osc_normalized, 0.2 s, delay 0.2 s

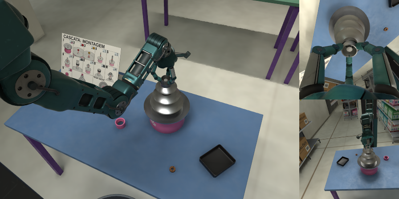R 589 -108 1034, 0 1 -100, -100 2 0, 36, tips 0 -26 151, 24 14 152, -22 13 151. Camera -120 -413 1781, 57 32 -75, 42 -91 -7

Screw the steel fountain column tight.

[-0.003, 0.001, -0.002, -0.005, 0.000, 0.253, 0.44, 0.000, -0.013, 0.003, 0.010, 0.007, 0.002, -0.010, 0.007, 0.003]
